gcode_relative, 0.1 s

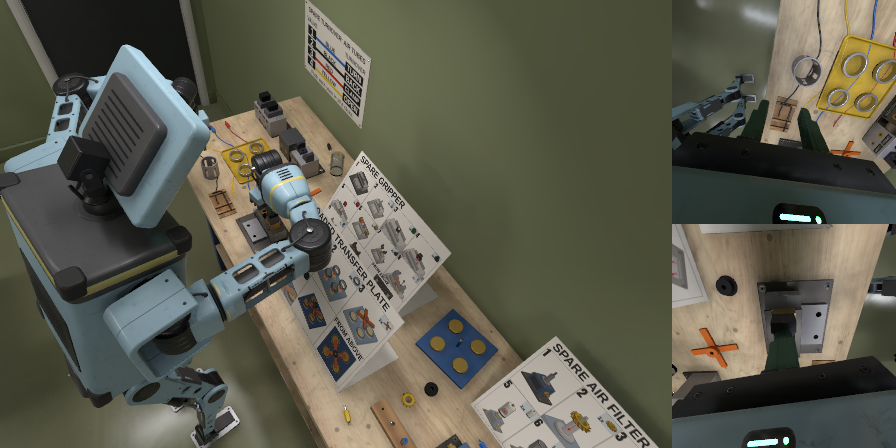R 454 8 102, 0 0 -100, -100 2 0, 0. L 401 325 172, 1 0 -100, 98 -21 1, 41. Base. Camera -39 -719 1170, 45 42 -79, 73 -68 6

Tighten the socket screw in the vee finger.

T1 G91 G1 X0.0 Y0.0 Z0.0 A0.0 B0.1 C9.5 S0.4
